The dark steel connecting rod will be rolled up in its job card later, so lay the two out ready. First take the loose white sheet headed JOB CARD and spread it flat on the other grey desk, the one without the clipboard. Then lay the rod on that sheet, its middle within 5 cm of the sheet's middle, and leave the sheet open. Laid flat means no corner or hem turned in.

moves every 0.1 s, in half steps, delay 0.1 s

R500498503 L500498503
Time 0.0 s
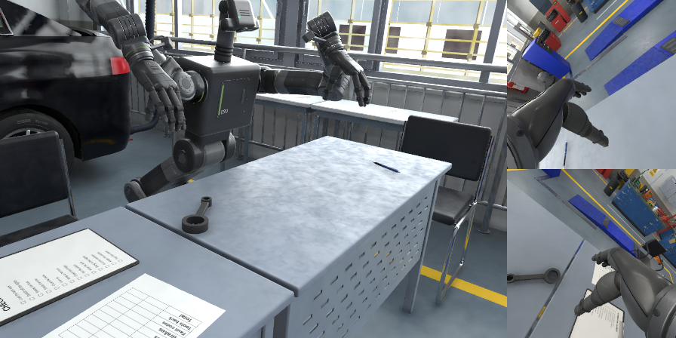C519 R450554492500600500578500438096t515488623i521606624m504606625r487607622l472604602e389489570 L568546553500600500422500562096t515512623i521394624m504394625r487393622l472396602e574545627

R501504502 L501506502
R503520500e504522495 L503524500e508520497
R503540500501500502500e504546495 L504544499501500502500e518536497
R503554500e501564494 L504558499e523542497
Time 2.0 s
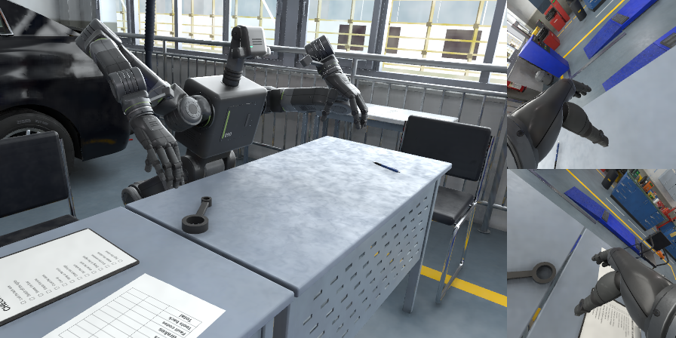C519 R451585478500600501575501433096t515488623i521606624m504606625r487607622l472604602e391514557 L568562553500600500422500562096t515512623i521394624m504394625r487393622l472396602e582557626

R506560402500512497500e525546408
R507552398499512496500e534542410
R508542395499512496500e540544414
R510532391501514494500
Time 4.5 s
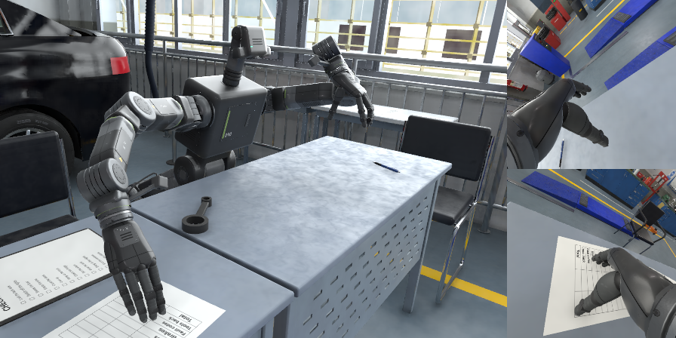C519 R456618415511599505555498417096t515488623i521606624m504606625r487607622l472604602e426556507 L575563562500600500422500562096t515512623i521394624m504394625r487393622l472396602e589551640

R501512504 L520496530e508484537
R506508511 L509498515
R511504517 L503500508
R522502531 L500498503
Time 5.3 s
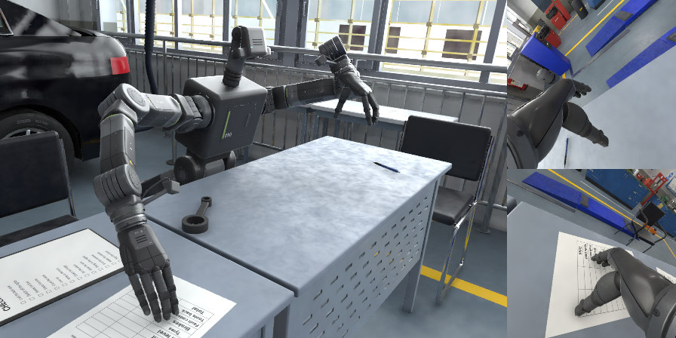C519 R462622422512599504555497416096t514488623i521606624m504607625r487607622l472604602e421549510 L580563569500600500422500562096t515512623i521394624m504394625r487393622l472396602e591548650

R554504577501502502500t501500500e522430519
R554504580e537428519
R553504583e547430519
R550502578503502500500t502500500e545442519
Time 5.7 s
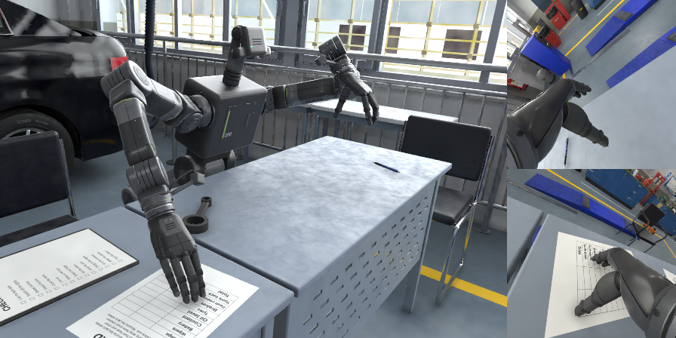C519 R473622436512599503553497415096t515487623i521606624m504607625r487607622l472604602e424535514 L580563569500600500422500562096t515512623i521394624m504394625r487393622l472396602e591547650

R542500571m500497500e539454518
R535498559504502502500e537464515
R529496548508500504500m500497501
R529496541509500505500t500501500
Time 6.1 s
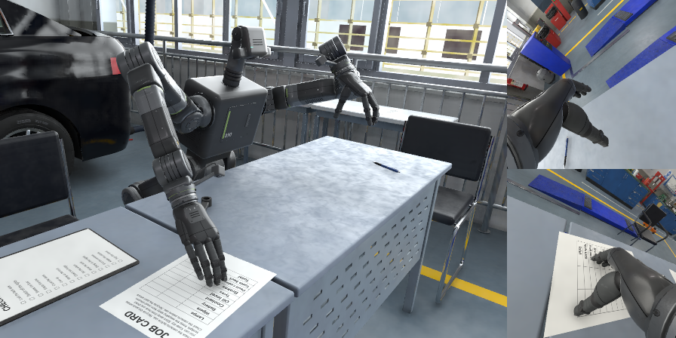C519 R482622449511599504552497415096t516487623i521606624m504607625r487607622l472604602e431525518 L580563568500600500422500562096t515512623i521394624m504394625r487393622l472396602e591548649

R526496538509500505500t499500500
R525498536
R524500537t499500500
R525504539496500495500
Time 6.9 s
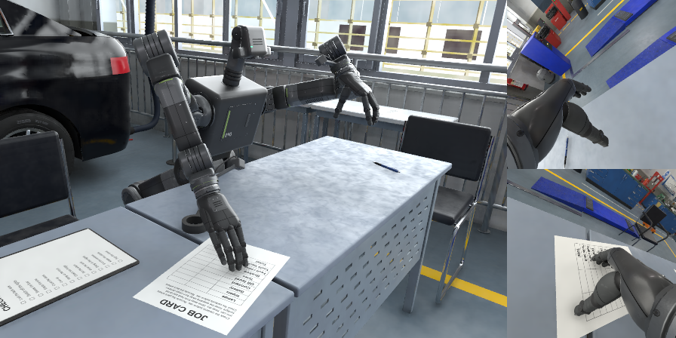C519 R493622463513599502551495414096t514487623i521606624m504605626r487607622l472604602e439517522 L580563568500600500422500562096t515512623i521394624m504394625r487393622l472396602e591547649

R526502543497502500500m500502499e506498501
R529504548
R532504551500502500500t502501501
R533506553504500502500e526494505
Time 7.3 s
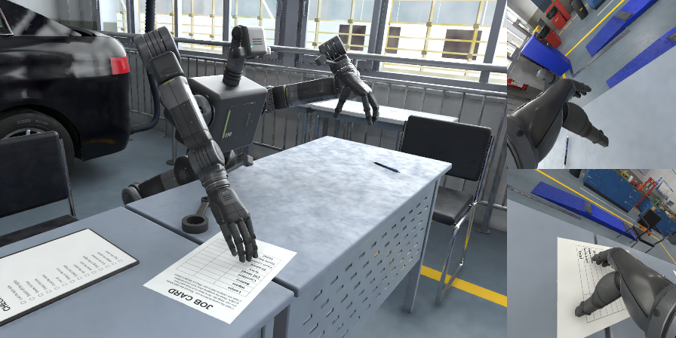C519 R499621471514599499550492414096t513487622i521606624m504606625r487607622l472604602e441515523 L580562569500600500422500562096t515512623i521394624m504394625r487393622l472396602e591547649

R537508555508500504500t503503501e532494506
R541504559507500502500t504503501e528496504
R547502570503502500500t504504501e516502498
R551502577e505510491
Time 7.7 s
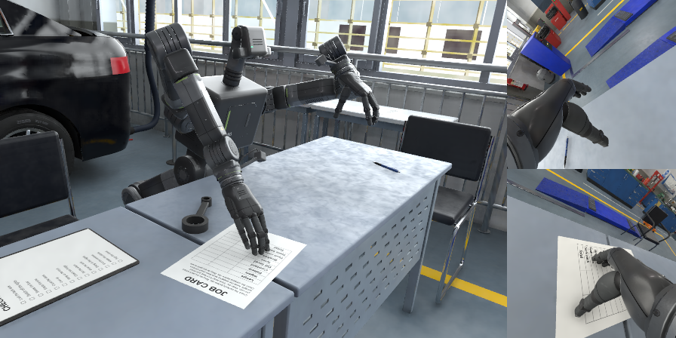C519 R506622482512599503550497413096t515488623i521606624m504608625r487607622l472604602e447513526 L580563568500600500422500562096t515512623i521394624m504394625r487393622l472396602e591547649

R553502578t501501501e502520483
R554502577503502500500m500497501e504528476
R554502577t500501501e508536471
R554502577500502500500m500496501e514542466
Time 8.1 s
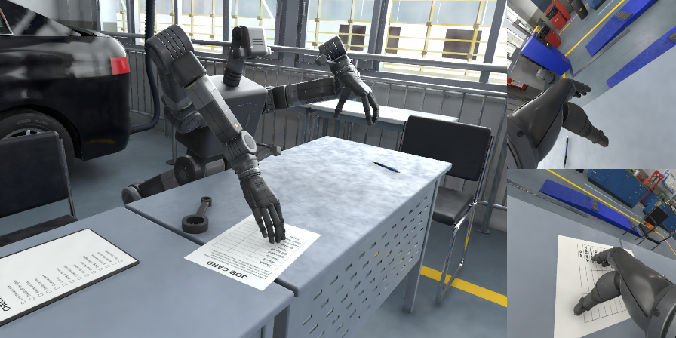C519 R517622497512599503548497412096t516488623i521606624m504608625r487607622l472604602e448516523 L580563569500600500422500562096t515512623i521394624m504394625r487393622l472396602e591547649

R555502578e524546466
R554502577502502499500t500501500e536544472
R553502575m501497501e548540481
R546502566e550536487
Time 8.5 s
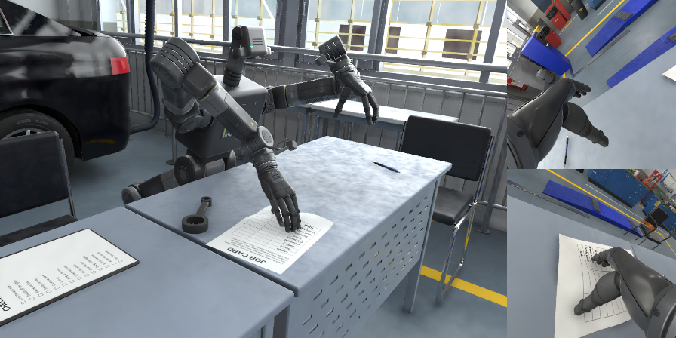C519 R528622512512599503547497412096t516488623i521606624m504607625r487607622l472604602e453523518 L580563569500600500422500562096t515512623i521394624m504394625r487393622l472396602e591547649

R537504552501500502500t500499500e540530487
R525504536e530526490
R516504523e518522491
R506494511502500499500t500501500e498514491
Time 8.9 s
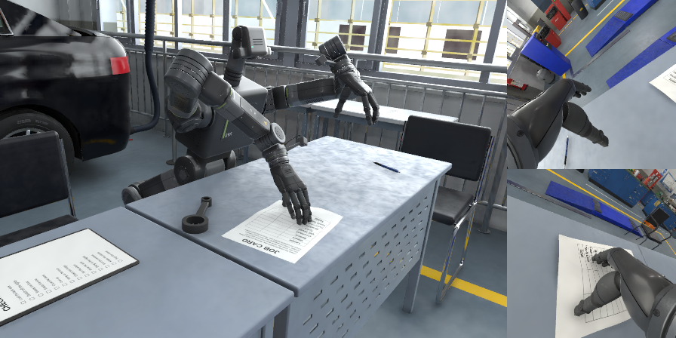C519 R536622522511599503546497411096t515487623i521606624m504607625r487607622l472604602e461529515 L580563569500600500422500562096t515512623i521394624m504394625r487393622l472396602e591547649

R501482504e487508493
R498472501e478508491
R500466503m500501500e476512488
R500476503m499502499e485512491
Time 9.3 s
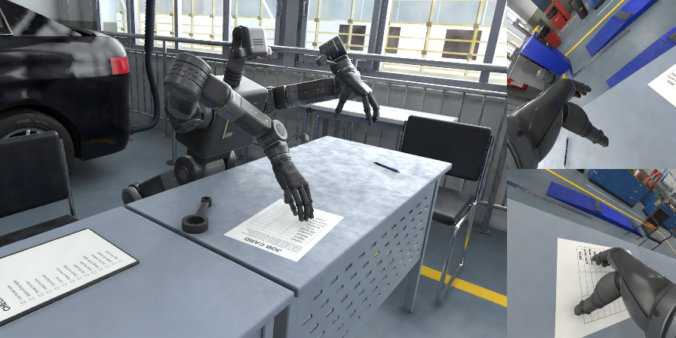C519 R537619524512599503546497411096t515488623i521606624m505604626r487607622l472604602e459531514 L580563569500600500422500562096t515512623i521394624m504394625r487393622l472396602e591547649

hold
hold
Rm500501500
R500498500
hold
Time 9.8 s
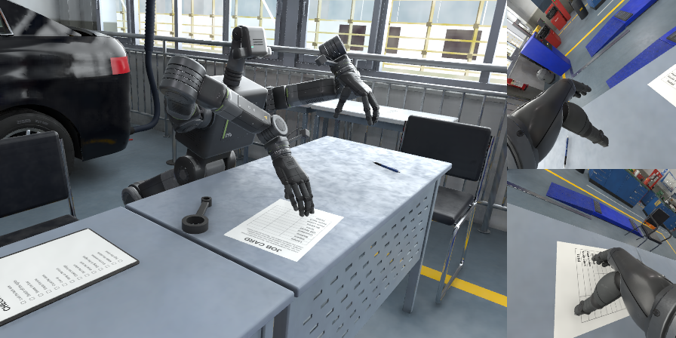C519 R537616524512599503546497411096t515488623i521606624m504606625r487607622l472604602e457532513 L580563569500600500422500562096t515512623i521394624m504394625r487393622l472396602e591547649

hold
L498496504
hold
hold
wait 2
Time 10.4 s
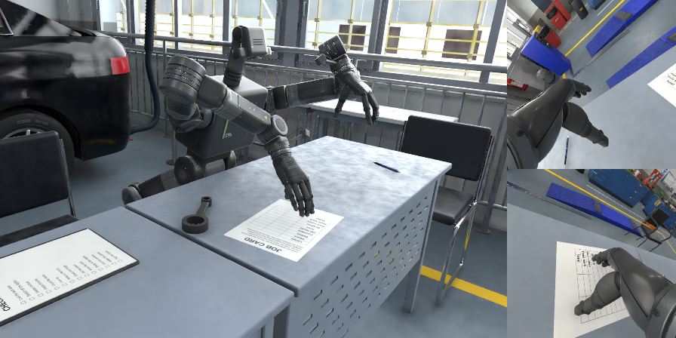C519 R537616524512599503546497411096t515488623i521606624m504607625r487607622l472604602e457532513 L580562569500600500422500562096t515512623i521394624m504394625r487393622l472396602e591547649

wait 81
R500488503e503486508 L496486505e498504494
R498470504e503458518 L495466506499500498500e493502488
R498450504499500498500e502436526 L495448506e486492485
R498440504e501428527 L494440505499500498500e481484485
R497444502e501434524 L498446504e481484485
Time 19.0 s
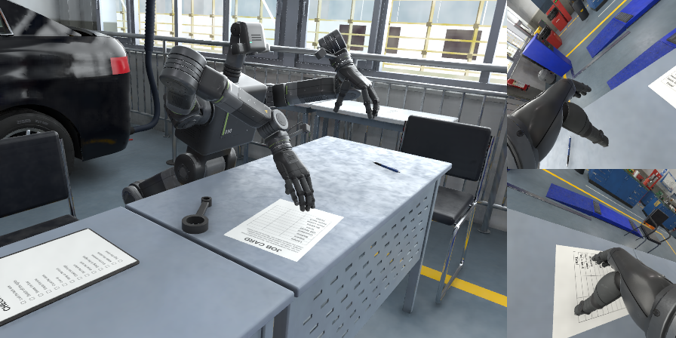C519 R537611524513599503546497411096t515488623i521606624m504607625r487607622l472604602e457524516 L580556569501600500422501563096t515512623i521394624m504394625r487393622l472396602e589546648

R500452500e503442520 L500454500e481482489
R500458500e503448518 L502458499e480482490
R500464500e505456514 L502464499e480486490
R501474502e508468507 L503476500501500502500e481494492
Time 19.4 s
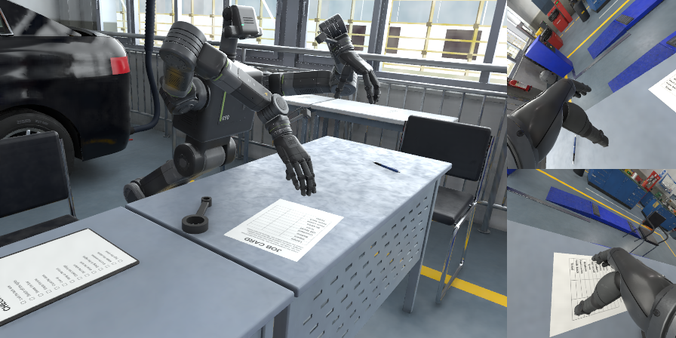C519 R537600524512599503546497411096t515488623i521606624m504607625r487607622l472604602e456512521 L579546569501600500422501563096t515512623i521394624m504394625r487393622l472396602e585542645

R501492502501500502500 L504494499e487510490
Le494516489
R498502501
hold
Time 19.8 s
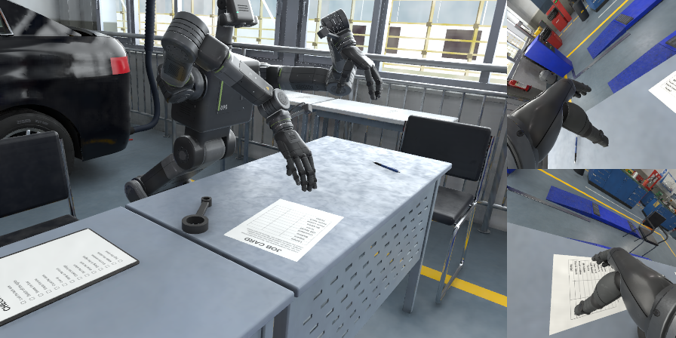C519 R537598524511599504546498411096t515488623i521606624m504607625r487607622l472604602e458508521 L580544569500600500422500563096t515512623i521394624m504394625r487393622l472396602e583543643

hold
hold
R486496501498496501500t500504501i500499500m500499500r500499500l500499500e480512487
R472498496498488501500t500512501i500494501m500493500r500493500l500495503e456528476
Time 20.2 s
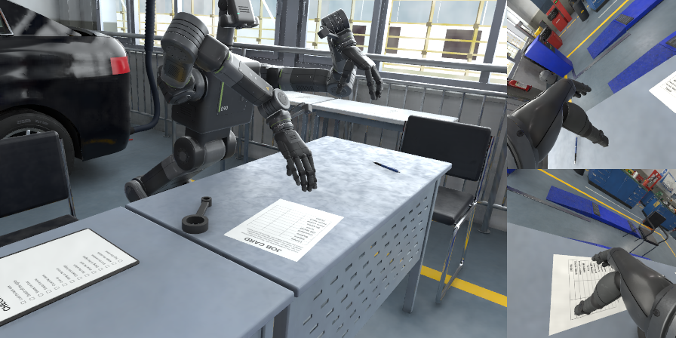C519 R537598524512599504546498411096t515488623i521606624m504607625r487607622l472604602e457508521 L580543569500600500422500563096t515512623i521394624m504394625r487393622l472396602e583543643

R451500489498480501500t500517501i500489501m500488500r500488500l500492504e423542466
R435502484498474501500t500514500i500486500m500488500r500488500e400544468
R420504481497470502500t500512500i500488500m500488500r500488500l501493503e383538479
R410508481497466502500t499507500i500488500m500488500r500488500l501493503
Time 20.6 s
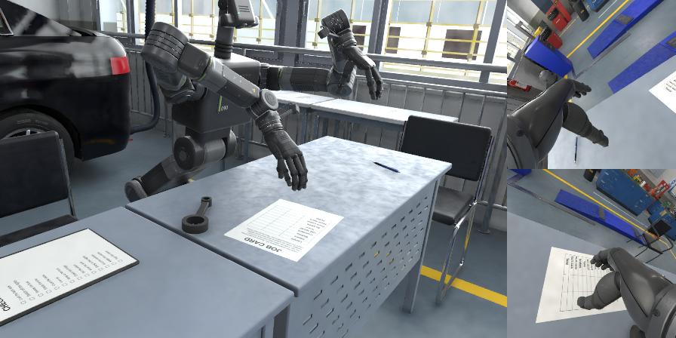C519 R528598522510599504557497418075t516504624i521593625m504595625r488595622l472597606e443515516 L580543569500600500422500563096t515512623i521394624m504394625r487393622l472396602e583543643

R408508485497464502500t500505500i500494500m500490500r500495500l500489502
R409506490495462504500t500502500i500496500m500495500r500495500
R410502488495464504500t500503500m500501500
R413500486496464505500t500508500i500496500m501500500 L500498503
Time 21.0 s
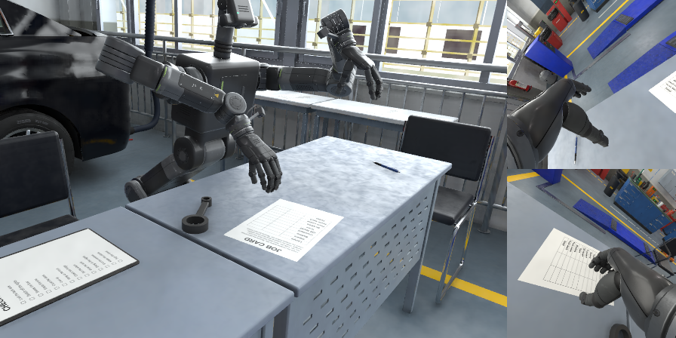C519 R509600518507600503576497435056t515512624i521583625m504583625r488585622l472585609e415524516 L580543569500600500422500563096t515512623i521394624m504394625r487393622l472396602e583543643

R419500487496466505500t500501500i500499500m500499500
R430500491498470504500t500497500m500498500e406672552
R432502494498470504500e434674561
R423504489496468505500m500499500e451642571
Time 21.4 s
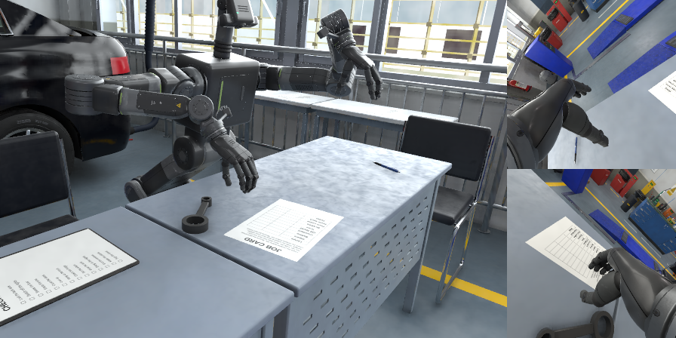C519 R493601515505600503589497455052t515515624i521581625m504582625r488582622l472584609e390551525 L580543569500600500422500563096t515512623i521394624m504394625r487393622l472396602e583543643

R413506486496464505500
R408506482496462505500
R415514485496466505500
R432534487496474505500 L500498503
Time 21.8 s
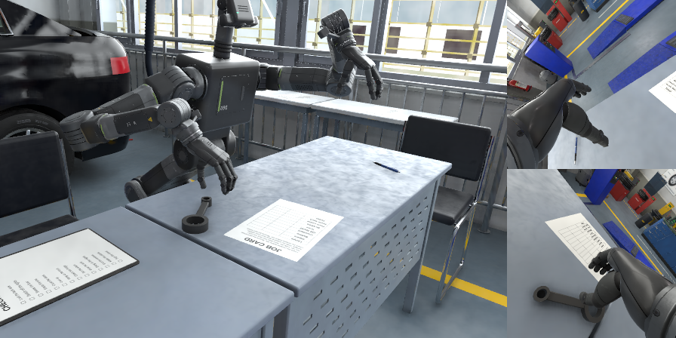C519 R477602512503600501598498478054t515512624i521581625m504582625r488582622l472584609e382576539 L580543569500600500422500563096t515512623i521394624m504394625r487393622l472396602e583543643

R455546491498484504500
R476542496498492504500
R490530497
hold
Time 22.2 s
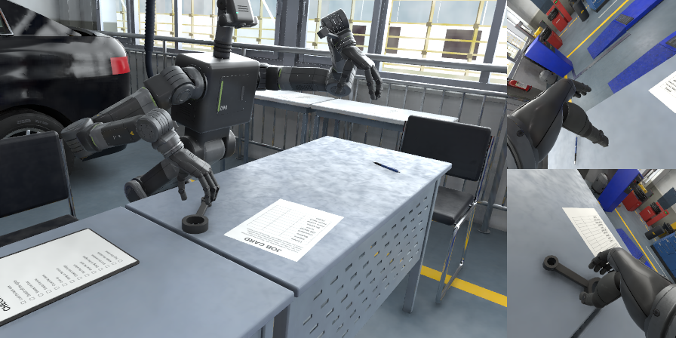C519 R466610510501600500600499491054t515512624i521581625m504581625r488582622l472584609e378582548 L580543569500600500422500563096t515512623i521394624m504394625r487393622l472396602e583543643

hold
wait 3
R500496503
R500494503
hold
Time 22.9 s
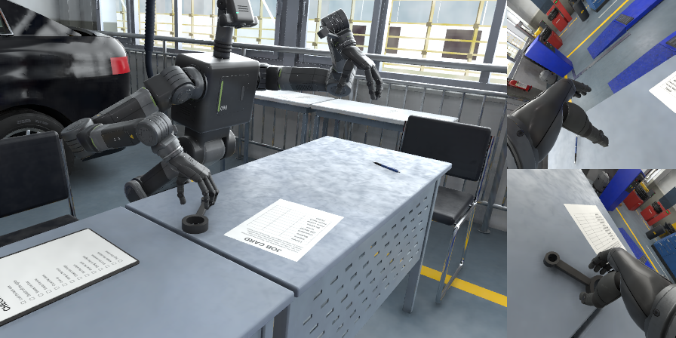C519 R466612509500600500600500492054t515512624i521581625m504581625r488582622l472584609e378583548 L580543569500600500422500563096t515512623i521394624m504394625r487393622l472396602e583543643

hold
hold
R501508502
R501520502500498500500
R502528499
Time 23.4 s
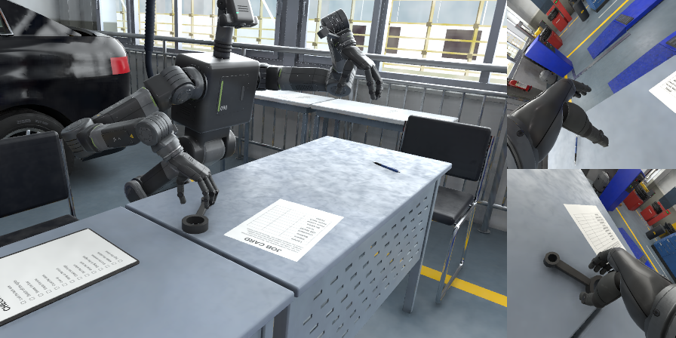C519 R466612509500600500600500492054t515512624i521581625m504581625r488582622l472584609e378583548 L580543569500600500422500563096t515512623i521394624m504394625r487393622l472396602e583543643

R502530499500498500500
R500528500
R500524500499498498500
hold
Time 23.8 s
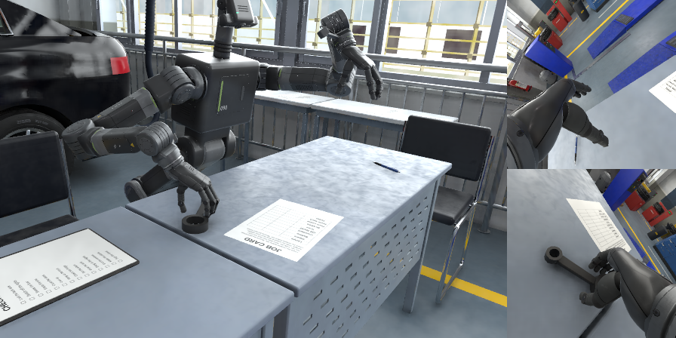C519 R466619509500600500600500493054t515512624i521581625m504581625r488582622l472584609e379584549 L580543569500600500422500563096t515512623i521394624m504394625r487393622l472396602e583543643

R500502503r500499500
R500498503
hold
Rt500503500i500497500m500497500r500497500l500496500
Rt500505500i500495500m500495500r500495500l500493500
